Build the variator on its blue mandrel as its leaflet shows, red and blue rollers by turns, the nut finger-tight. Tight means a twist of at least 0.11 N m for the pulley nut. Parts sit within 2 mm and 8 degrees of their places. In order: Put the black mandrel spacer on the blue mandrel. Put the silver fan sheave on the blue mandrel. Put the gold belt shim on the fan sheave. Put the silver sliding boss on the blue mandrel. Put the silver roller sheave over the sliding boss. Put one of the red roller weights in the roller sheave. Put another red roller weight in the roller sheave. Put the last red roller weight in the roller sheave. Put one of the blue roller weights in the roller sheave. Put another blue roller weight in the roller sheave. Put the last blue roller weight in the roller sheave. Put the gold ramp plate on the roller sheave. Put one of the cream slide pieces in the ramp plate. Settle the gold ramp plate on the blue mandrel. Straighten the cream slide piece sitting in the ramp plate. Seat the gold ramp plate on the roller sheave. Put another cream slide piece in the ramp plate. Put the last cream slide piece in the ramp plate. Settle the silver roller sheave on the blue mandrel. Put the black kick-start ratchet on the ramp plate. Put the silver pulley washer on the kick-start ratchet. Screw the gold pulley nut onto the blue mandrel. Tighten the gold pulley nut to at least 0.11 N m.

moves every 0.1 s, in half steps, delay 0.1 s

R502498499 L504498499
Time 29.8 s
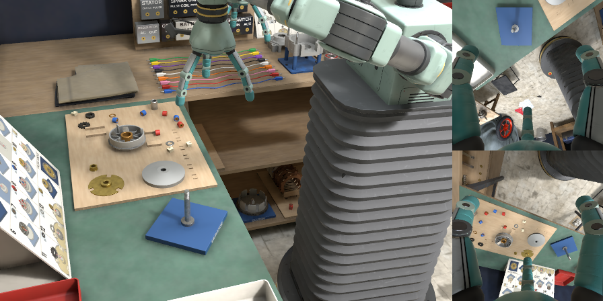C533 R509624596500600500519500402142t500418647i571541647m429541647e521589661 L492618494500600500481500598142t500582647i571459647m429459647e553572460

B501499504
B504498513
B508496526
B512494539
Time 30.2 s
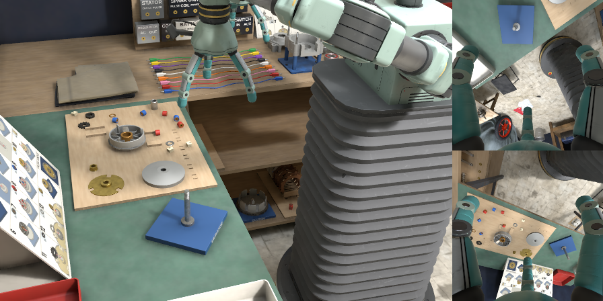C533 R507624592500600500522500403142t500418647i571541647m429541647e515589657 L494617490500600500478500597142t500582647i571459647m429459647e555572458

L498500499 B516493551
B519492561
L502498499 B521491568
B523490574
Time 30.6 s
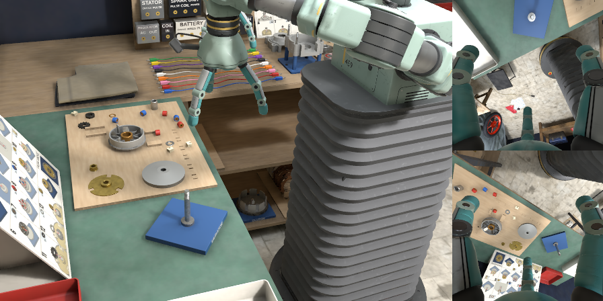C533 R495624574501600500539500408142t500418647i571541647m429541647e493589640 L500618471500600500461500592142t500582647i571459647m429459647e566572451

R506496500 B524489577
B523489577
B523490574
B522491570
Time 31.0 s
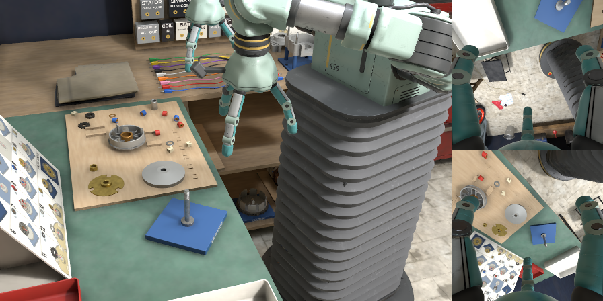C533 R485624549501600500559500419142t500418647i571541647m429541647e469589612 L514618450500600500441500581142t500582647i571459647m429459647e583572444

B519492563
B516493554
B513494543
B509495531
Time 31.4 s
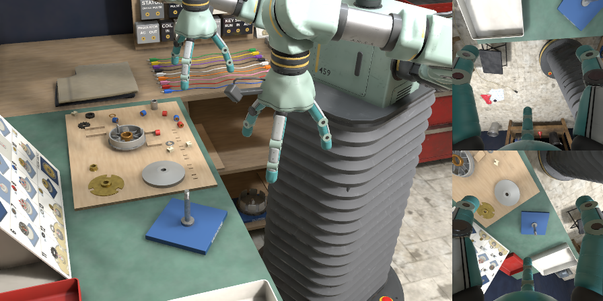C533 R482624528500600501571500430142t500418647i571541647m429541647e456589589 L527618435500600500429500570142t500582647i571459647m429459647e596572442

B505497517
hold
hold
hold
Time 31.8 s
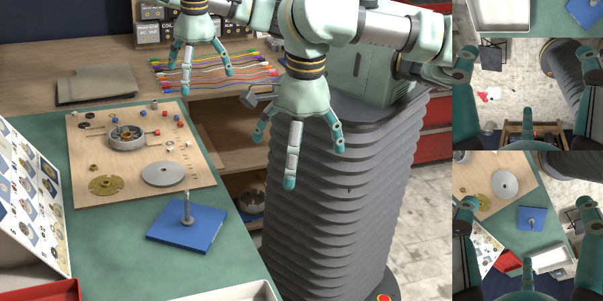C533 R482624525500600500573500432142t500418647i571541647m429541647e453589584 L529617433500600500427500568142t500582647i571459647m429459647e598572442

hold
hold
hold
hold
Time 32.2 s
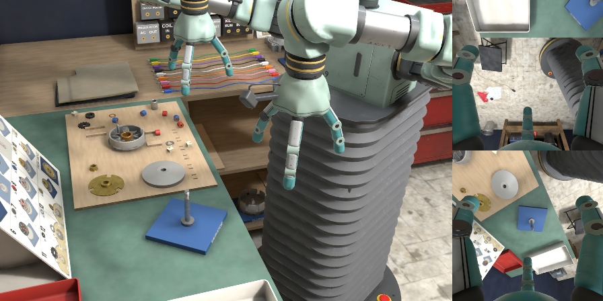C533 R482624525500600500573500432142t500418647i571541647m429541647e454589584 L529618433500600500427500568142t500582647i571459647m429459647e598572442

hold
hold
hold
hold
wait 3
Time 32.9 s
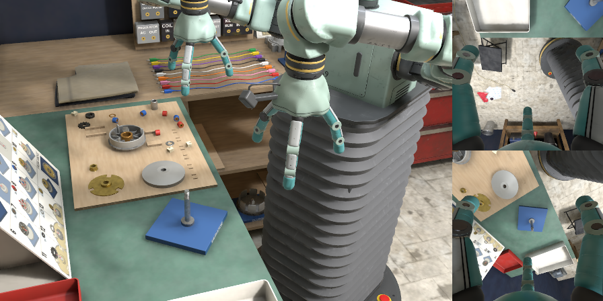C533 R482624525500600500573500432142t500418647i571541647m429541647e454589584 L529618433500600500427500568142t500582647i571459647m429459647e598572442

R494498510 L505498503
R481498524500502500500t500504500i497498500m503498500 L509498504
R455498549500506500500t500512500i490494500m510494500 L516496506
R430500572500508500500i490494500m510494500 L523496508
R407512595500510500500t500510499i491495499m509495499 L535496514
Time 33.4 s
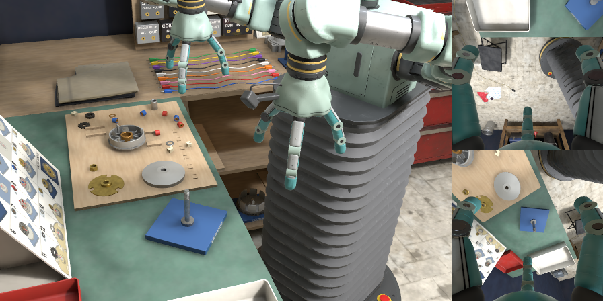C533 R478624530500600500572500430132t500426647i564537647m436537647e453589593 L530618434500600500427500568142t500582647i571459647m429459647e600572441

R393530609500512500500t500507499i491495499m509495499 L543498515
R386558617500514500500t500506500i490495500m510495500 L552498517
R383582620501514502500t500505500i489494500m511494500 L557498518
R385600620501514502500t500506500i489494500m511494500 L561498519
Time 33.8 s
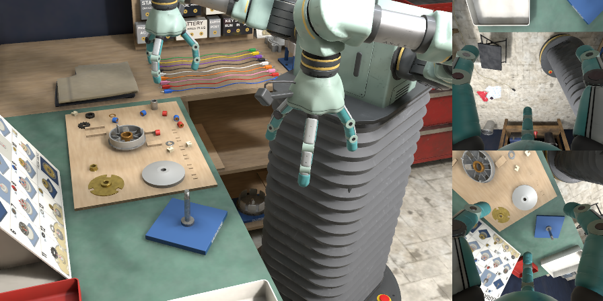C533 R459630548501600500567499426109t500435646i553531647m447531647e454596617 L537618436500600500427500568142t500582647i571459647m429459647e608572439

R383608618501512502500t500507500i490494500m510494500 L563498520
R384612618501512502500t500508500i490494499m510494499 L563498520
R385612620501514502500t500508500i490494495m510494495 L563498520
R385612620501514502500t500509500i490494492m510494492 L563498518
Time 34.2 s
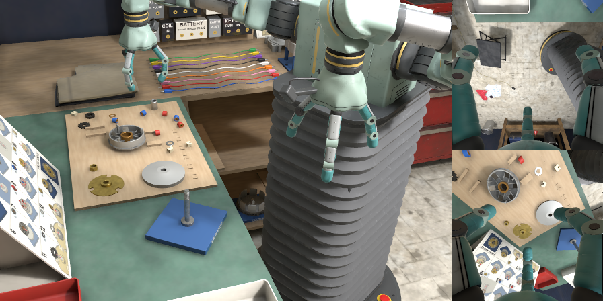C533 R439649567501600500561499421084t500444646i541524646m459524646e459606635 L547617439500600500427500568142t500582647i571459647m429459647e618573438

R383612620501514502500t500509500i488493487m512493487 L565498518
R383612618501512502500t500510498i489494490m511494490 L565498518
R383612618501512502500t500512493i496498494m504498494 L563498518
R383612618501514504500t500512490i497498498m503498498 L558498518
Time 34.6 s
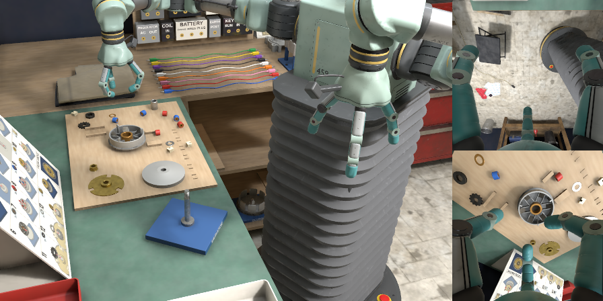C533 R419669588501600500555499416055t500455645i527516633m473516633e463612643 L558617442500600500427500568142t500582647i571459647m429459647e628574438

R384612616501514504500t500512489 L554498517
R390606608501514504500t500510495i498498499m503498499 L547498512
R403596594501512502500t500506501i491495496m509495496 L538498511
R428572571t500497502i499500500m501500500 L527498507
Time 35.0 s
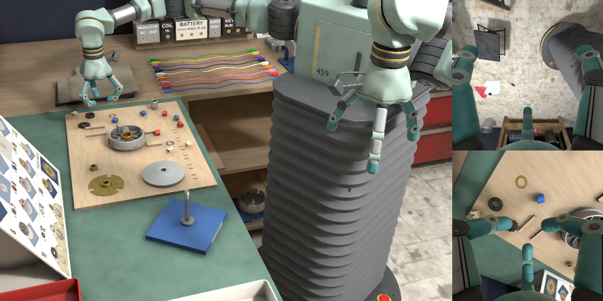C533 R400688607501600500548499412042t500470635i525514632m475514632e460617637 L566617445500600500427500568142t500582647i571459647m429459647e635575438

R452546546499506504500t500499497 L518498504
R477522521t500501495m496502502
R491506506t500501498i499499500m501499500
R500500500501500502500t500505498i492495496m508495496
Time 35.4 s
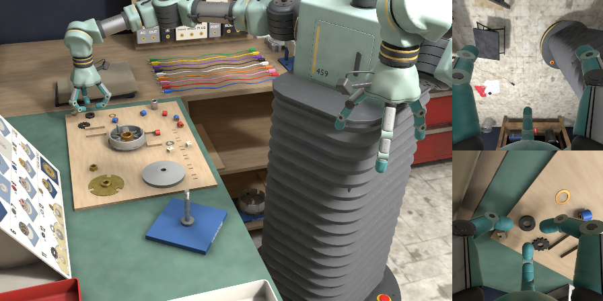C533 R391696616500600500545500411041t500470633i524514632m476514632e458620632 L568617446500600500427500568142t500582647i571459647m429459647e637576438

R501496498t500499500i499499500m501499500
Rt500501499i503502501m497502501
hold
hold
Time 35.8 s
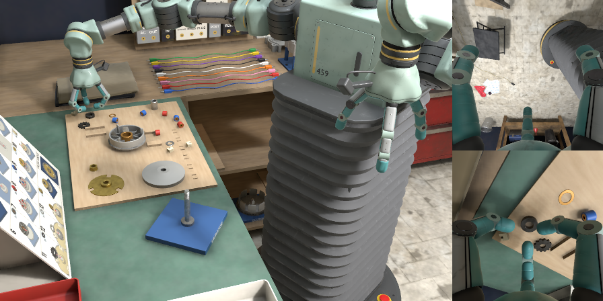C533 R391696615500600500545500411038t500471633i522513632m478513632e458620632 L569617446500600500427500568142t500582647i571459647m429459647e637576438

hold
R506492498 L506498500
hold
L506496500
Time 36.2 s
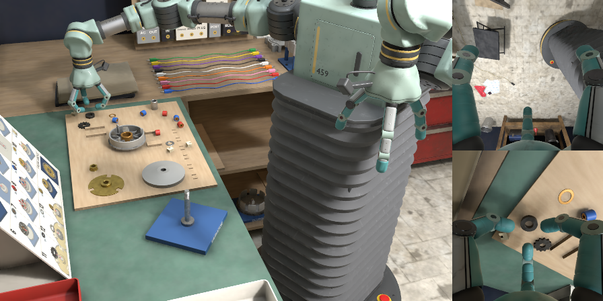C533 R391696615500600500545500411041t500471632i525514632m476514632e458620632 L569617446500600500427500568142t500582647i571459647m429459647e637576438

hold
hold
hold
R503502497
R503508497e492498486
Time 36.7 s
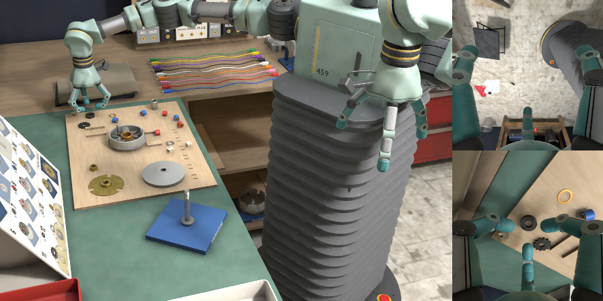C533 R391696615500600500545500411041t500471632i525514632m475514632e458620632 L569617446500600500427500568142t500582647i571459647m429459647e637576438

R503522497e491504482
R504530499500500500500e493510481
R504530499e496520485
R504522499e494516485
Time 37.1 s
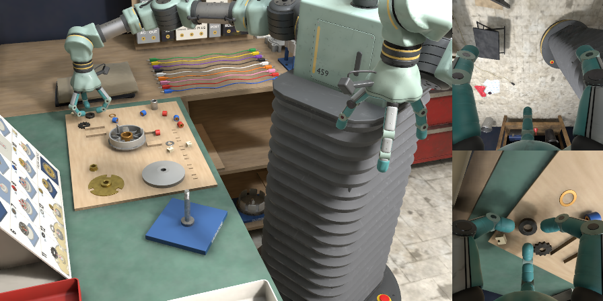C533 R392701615500600500545500411041t500471632i525514632m475514632e457621630 L569617446500600500427500568142t500582647i571459647m429459647e637576438

hold
hold
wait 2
Rt500506500i496497500m504498500
hold
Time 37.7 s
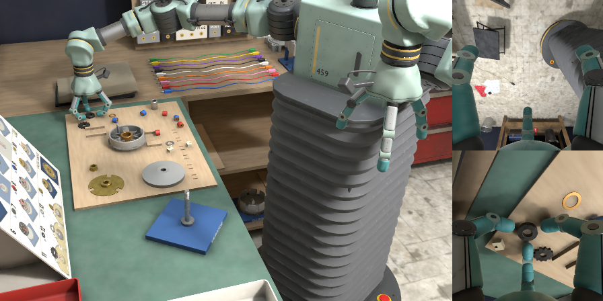C533 R392702615500600500545500411041t500471632i525514632m475514632e457622630 L569617446500600500427500568142t500582647i571459647m429459647e637576438

Rm504497500
Rt500503500i496498500m504497500
Ri496498500m504497500
Rt500502500i496498500m504498500
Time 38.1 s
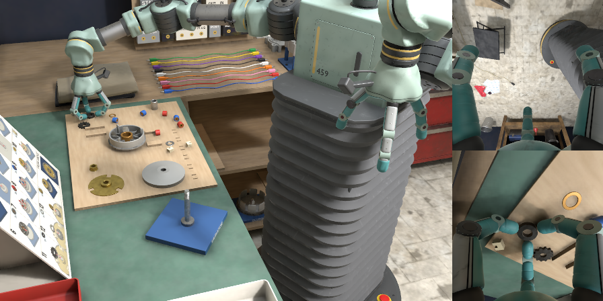C533 R392702615500600500545500411029t500478632i520511632m480511632e457622630 L569617446500600500427500568142t500582647i571459647m429459647e637576438

Rt500503500i496498500m504498500
Rt500503500i496498500m504498500
Rt500499500i499500500m501500500
Rt500501498i496498497m504498497
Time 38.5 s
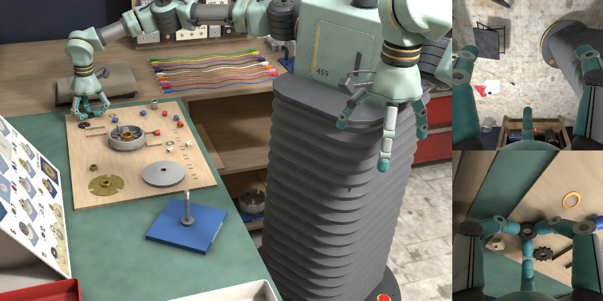C533 R392702615500600500545500411024t500479633i517510633m483510633e457622630 L569617446500600500427500568142t500582647i571459647m429459647e637576438

Rt500502498i495497496m505497496
Rt500504498i495497497m505497497
Rm505497498
Ri494497497m506497497
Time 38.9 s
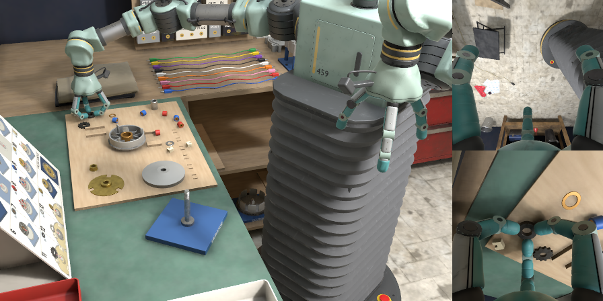C533 R392702615500600500545500411023t500479632i517509632m484510632e457622630 L569617446500600500427500568142t500582647i571459647m429459647e637576438

Rt500505498i493496497m507496497
Ri492496496m507496496
Rt500506497i491495495m508495495
hold
Rt500507496i490495494m509494494
R502494501
R502488501
R502474501
R504464499
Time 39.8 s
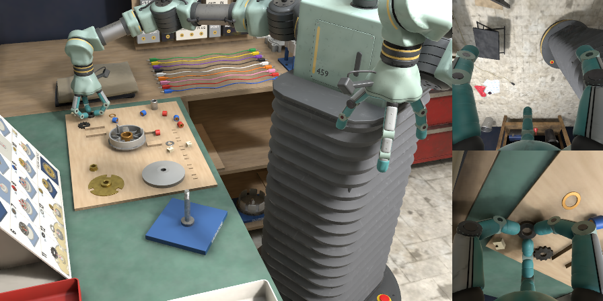C533 R392701615500600500545500411023t500479632i517509632m484510632e457621630 L569617446500600500427500568142t500582647i571459647m429459647e637576438

R504464499
R504472499
R502482501
R502490501
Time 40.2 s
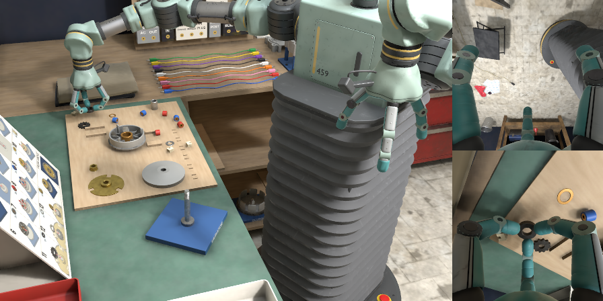C533 R392697615500600500545500411023t500479632i517509632m484509632e458619632 L569617446500600500427500568142t500582647i571459647m429459647e637576438

hold
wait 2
R510480489
R520460474500498500500
R539428444500496500500
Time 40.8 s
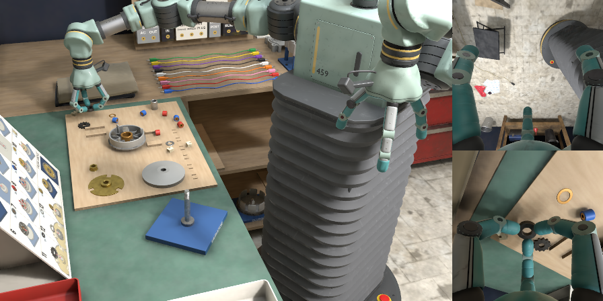C533 R392695614500600500545500411023t500479632i517509632m484509632e458618633 L569617446500600500427500568142t500582647i571459647m429459647e637576438

R560402416500494500500
R578390388500492500500
R590398372500492500500
R594428363500492500500
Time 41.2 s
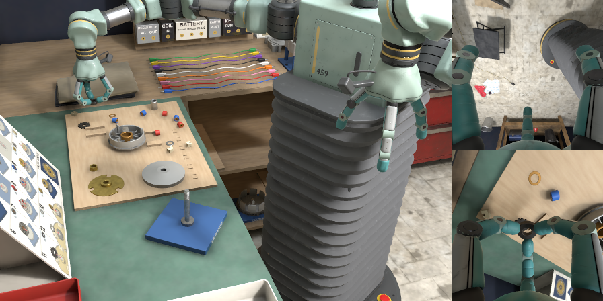C533 R402680599500600500549500413023t500479632i517509632m484509632e461612638 L569617446500600500427500568142t500582647i571459647m429459647e637576438

R597460360499492498500
R597482358499490498500
R597492360499490498500
R597496360499490498500
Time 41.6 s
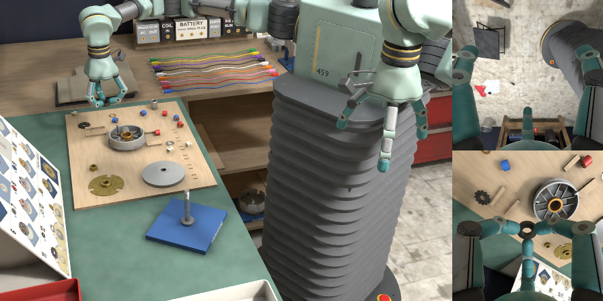C533 R417673576500600500553500415023t500479632i517509632m484509632e458612632 L569617446500600500427500568142t500582647i571459647m429459647e637576438

R597496360498490499500e467500416
R599498360500490500500e466500405
R597496360500490500500e471498392
R597498360500490500500e475502383
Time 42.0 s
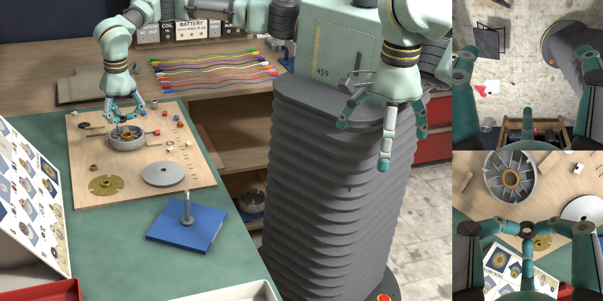C533 R433673552500600500558500418023t500479632i517509632m484509632e453612617 L569617446500600500427500568142t500582647i571459647m429459647e637576438

R597496360498492499500e479502373
R597498360498492499500
R598496362498492499500
R596496363500490500500
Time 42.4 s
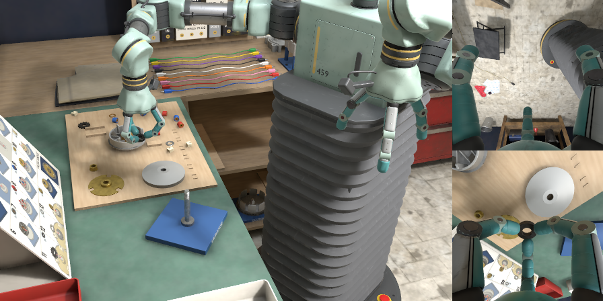C533 R449673528500600500562500421023t500479632i517509632m484510632e450612596 L569617445500600500427500568142t500582647i571459647m429459647e637576438

R596496363500490500500
R595498361500490500500
R596498363498490501500
R590496370498492501500
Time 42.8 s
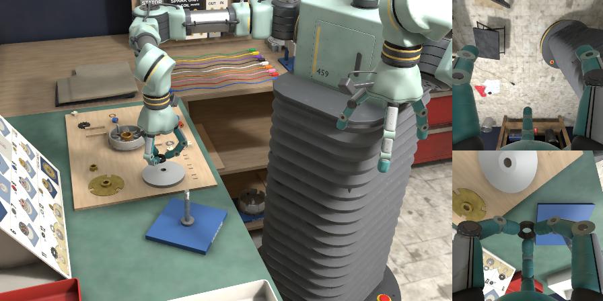C533 R465673504500600501566500425023t500479632i517509632m484510633e453613570 L569617445500600500427500568142t500582647i571459647m429459647e637576438

R581496385498492501500 L501498504
R560500416i490497494m508493494
R541504445
R520504474
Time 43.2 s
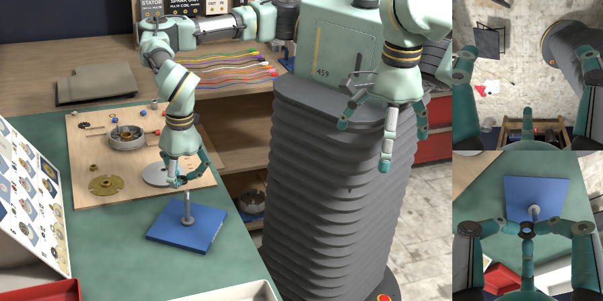C533 R478674486500600501569501428023t500479632i516509632m484509633e460613553 L569617445500600500427500568142t500582647i571459647m429459647e637576438

hold
hold
hold
hold
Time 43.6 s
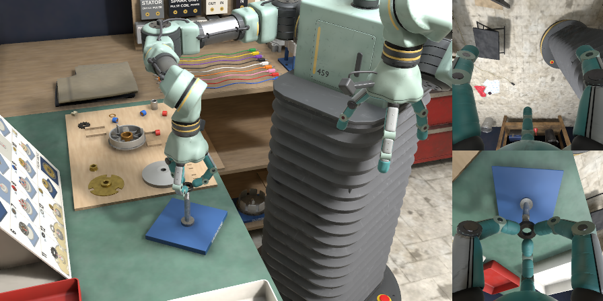C533 R479674483500600500569500428023t500479632i516509632m484509633e461614552 L569617446500600500427500568142t500582647i571459647m429459647e637576438

hold
R501498502500498500500
R499498504
R500500506
R500504508
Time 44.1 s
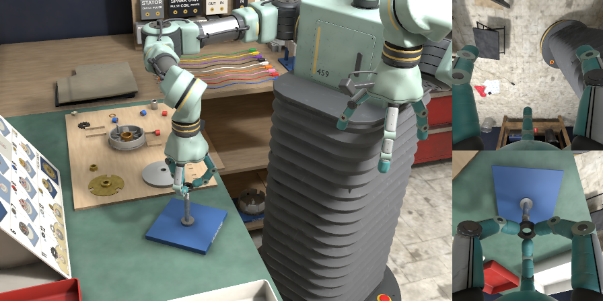C533 R479674483500600500570500428023t500479632i516509632m484509633e461614552 L569617445500600500427500568142t500582647i571459647m429459647e637576438

R500508508
R500510506
R499512504
R499512502
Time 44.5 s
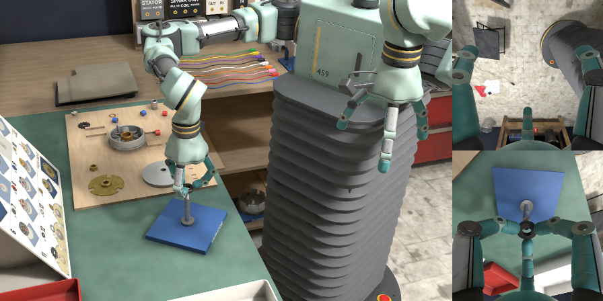C533 R479676484500600500570500428023t500479632i516509632m484509633e460615552 L569617445500600500427500568142t500582647i571459647m429459647e637576438

R501512502
R501510502
R501510502
R501510502
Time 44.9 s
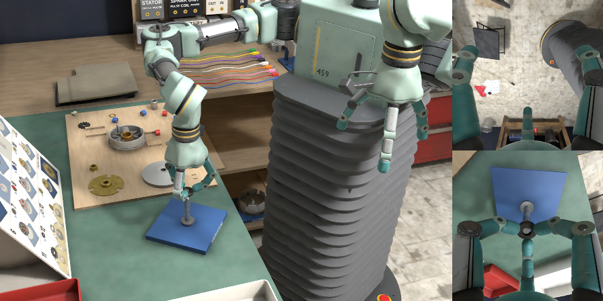C533 R479679484500600500570500428023t500479632i516509632m484509633e461617552 L569617445500600500427500568142t500582647i571459647m429459647e637576438

R501512502
R501512502
R501512502
R501512502
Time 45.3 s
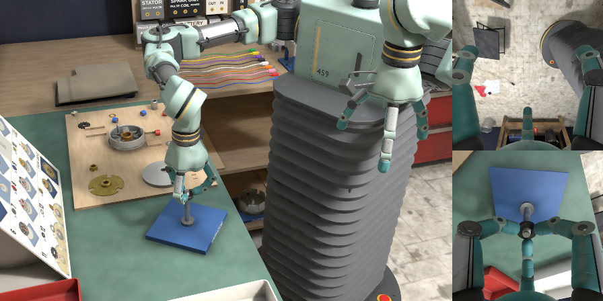C533 R479681484500600500570500428023t500479632i516509632m484509633e461618552 L569617445500600500427500568142t500582647i571459647m429459647e637576438

R501510502
R501508502
R501508502 L501498502
R501498502
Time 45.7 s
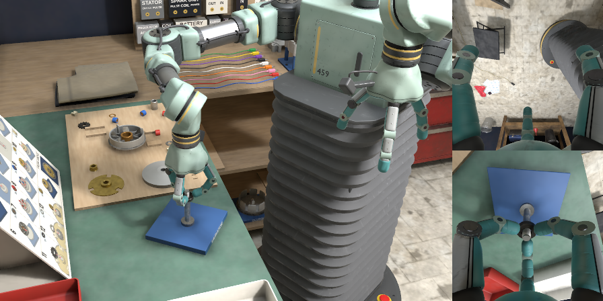C533 R479683484500600500570500428023t500479632i516509632m483509633e461619552 L569617446500600500427500568142t500582647i571459647m429459647e637576438

Ri491496495
hold
hold
hold
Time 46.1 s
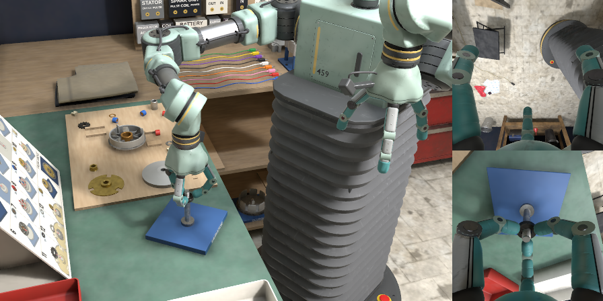C533 R479682484500600500570500428023t500479632i516509632m483509633e461619552 L569617445500600500427500568142t500582647i571459647m429459647e637576438

hold
R500500500
R500506500
R500520500
R500534500
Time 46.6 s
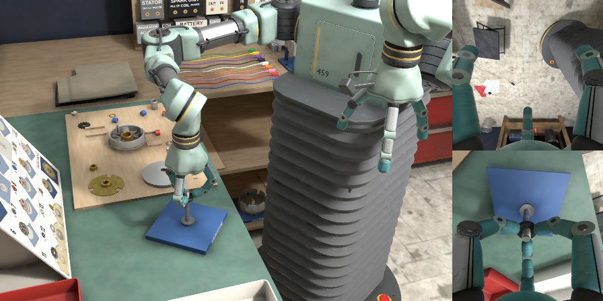C533 R479683484500600500570500428023t500479632i516509632m484509633e461620552 L569617446500600500427500568142t500582647i571459647m429459647e637576438

R500550500500498500500
R500558500
R500558500
R500552500
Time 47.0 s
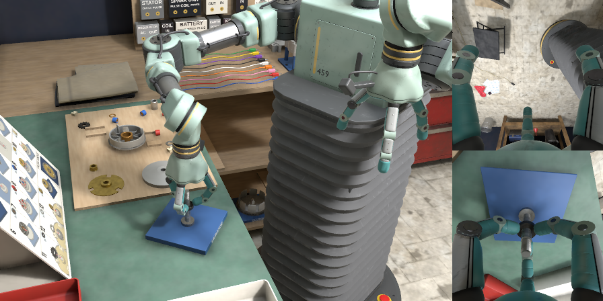C533 R479691484500600501570500429023t500479632i516509632m484509633e462625552 L569617445500600500427500568142t500582647i571459647m429459647e637576438

R500538500
R500524500
hold
hold
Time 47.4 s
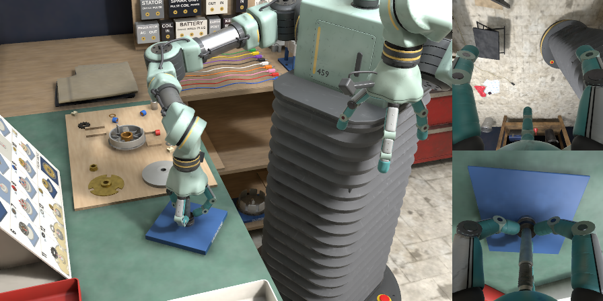C533 R479697484500600500570500429023t500479632i516509632m484509633e462629552 L569617445500600500427500568142t500582647i571459647m429459647e637576438

hold
hold
R501498502
Rt500508495i492496496
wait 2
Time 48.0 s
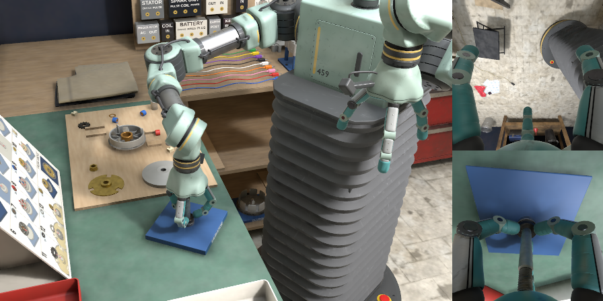C533 R479698484500600500570500429023t500479632i516509632m484509633e462629552 L569617445500600500427500568142t500582647i571459647m429459647e637576438

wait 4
Rt500506497i494497497m506495496
Rt500502499i498499499m502499499
Rt500499500i501500500m499500500
Rt500497500i502501500m498501500
Rt500496500i503502500m496502500
